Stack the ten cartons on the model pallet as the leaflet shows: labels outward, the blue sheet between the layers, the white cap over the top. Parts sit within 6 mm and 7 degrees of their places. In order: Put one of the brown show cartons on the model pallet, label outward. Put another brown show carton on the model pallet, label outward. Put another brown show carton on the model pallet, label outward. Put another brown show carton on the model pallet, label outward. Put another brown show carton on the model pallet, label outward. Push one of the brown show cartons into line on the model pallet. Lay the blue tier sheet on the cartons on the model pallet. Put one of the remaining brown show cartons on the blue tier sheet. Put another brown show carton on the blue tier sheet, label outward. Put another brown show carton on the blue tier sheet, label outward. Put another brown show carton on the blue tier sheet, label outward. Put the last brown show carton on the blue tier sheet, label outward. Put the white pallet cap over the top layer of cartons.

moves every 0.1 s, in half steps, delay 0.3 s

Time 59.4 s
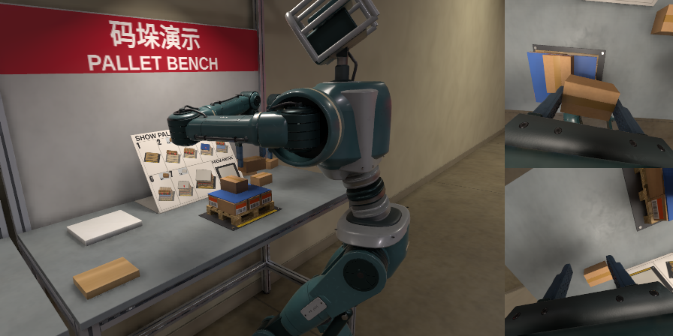C514 R524574580500600500417500445063e592527617 L498569534500600500581500558082e457526476

B499476487
B499480489
B499483491
B500487493
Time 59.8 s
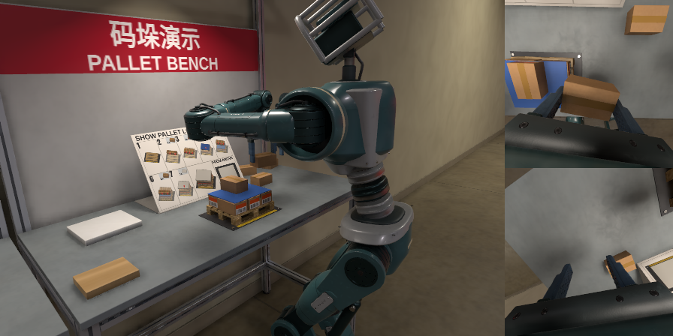C514 R535574591500600500414500449063e602527623 L507569546500600500584500555082e462526487

B500492495
hold
hold
hold
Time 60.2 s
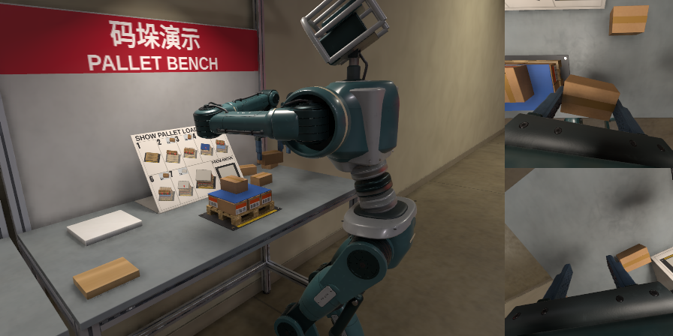C514 R542574598500600500413500451063e611527629 L513569554500600500585500552082e467526497

hold
hold
R496500514500496500540 L491500492500490500500
R488502533500492500540 L478500479500476500500
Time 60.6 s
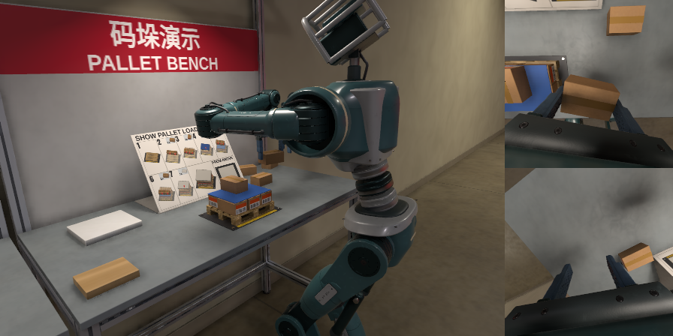C514 R543574599500600500413500451063e611527629 L513569554500600500585500552082e467526497

R476508563500488500540 L460500459500452500500
R465514590500482500534 L442500443500432500500
R456522610500476500500 L427500428500416500500
R452528624500472500500 L420498421498406499500
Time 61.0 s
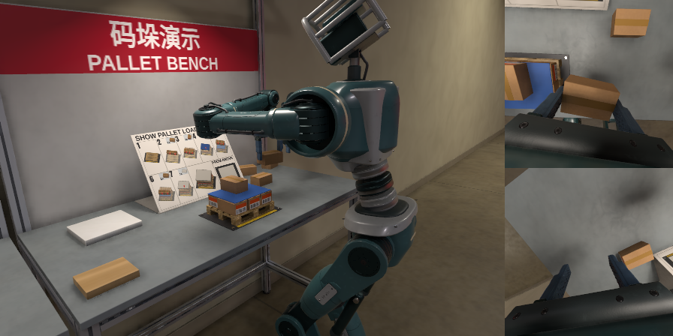C514 R541574603500600500415500448079e611527629 L510569552500600500579500561082e464527492

R452538629500472500500 L418498420498404499500
R452546629502472501500e450508500 L417500422497404501500e485494388
R449548629502472501500 L417502422497404501500
R449544629503472502500 L418500420499404502500
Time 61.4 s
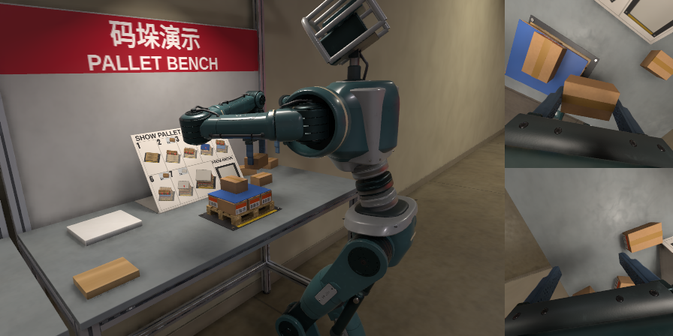C514 R532579626500600499425499434109e606529629 L495569537501600501528499596082e458528470

R455538616502474501500 L427500426500412500500
R461530603502478501500 L435502436500422500500
R470522578504484501500 L451508451497442501500
R482514550504490501500 L468516469497462501500
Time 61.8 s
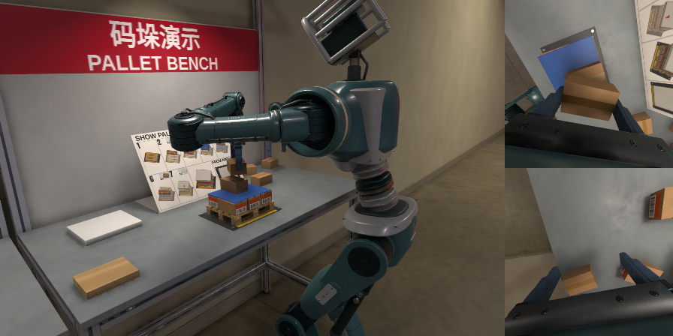C514 R523587650500600499437499422109e595531628 L481569522500600500469500595082e458527452

R491506525 L484514485500482500500
R496502509502498501500 L493506496500494500500
L500500500
hold
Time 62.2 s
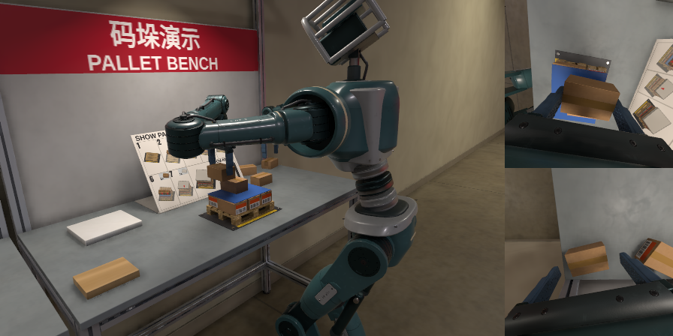C514 R517593667500600499448500415109e578533625 L470571511500600499430501571082e460528438

hold
hold
R497498501
R496500499
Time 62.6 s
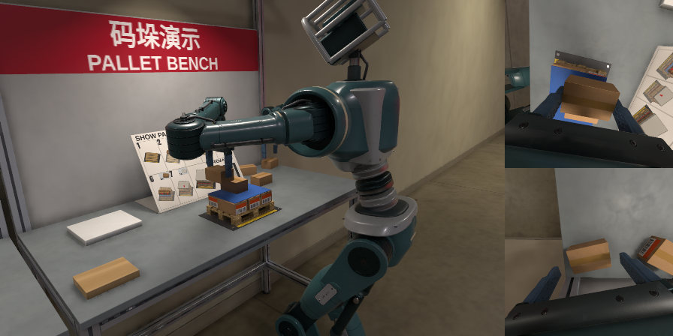C514 R517593667500600500448500414109e578533625 L469572511500600499429501571082e460528438

R496500499
hold
hold
R502504501500500500490 L500516500502498501500
R503510499 L503536499
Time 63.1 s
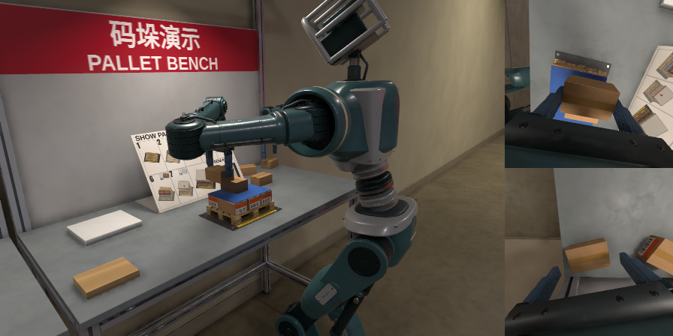C514 R516593667500600500448500414109e577533624 L469572511500600500429501571082e460528438

R503520499 L503548499
R500528500500500500496 L503550499
R500532500 L502540501
R500532500 L504528505
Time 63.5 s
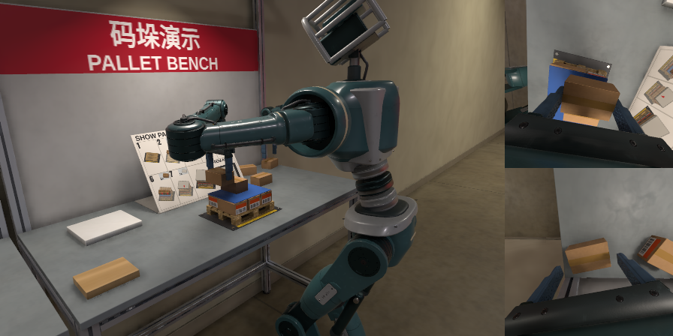C514 R516594667500600500448500414099e578534624 L469575511500600500429500570082e461530437

R500528500 L504516505
R500524500500500500495 L504508505
R500516500
R500510500 L502502501
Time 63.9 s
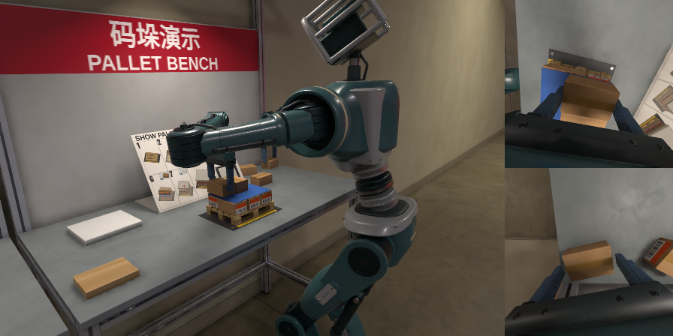C514 R516600667500600500448500414095e577537623 L470584512500600500429500570082e461533438

hold
R500502500
R500500500500500500488 L500502500500500500514
L500502500500500500509
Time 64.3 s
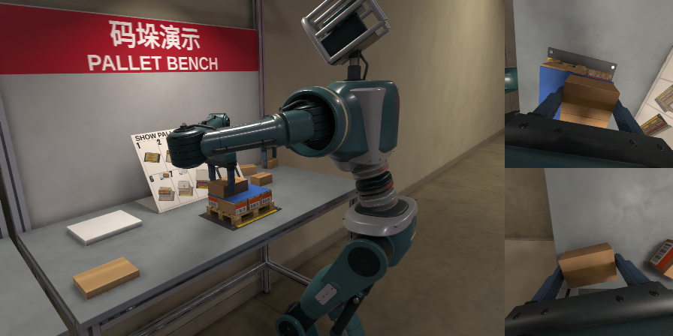C514 R516603667500600500448500414090e576538623 L470584512500600500429500570082e461534438

hold
hold
R500500500500500500494
hold
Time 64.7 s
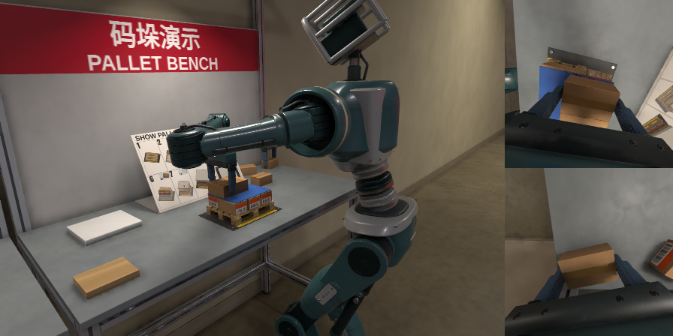C514 R516604667500600500448500414082e576538623 L471585512500600500429500570092e461534438

hold
hold
hold
L498500499
Le499492497
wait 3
R497494491500496500500 L501482498
